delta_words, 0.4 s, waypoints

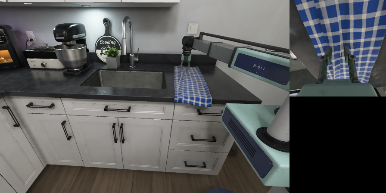R 334 364 1081, 3 100 1, 96 -3 -28, 36. Base. Camera 1314, 0 50 87, 100 -1 0

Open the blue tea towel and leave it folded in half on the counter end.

R left 3 down 10 near 16 cw 1 B500500500
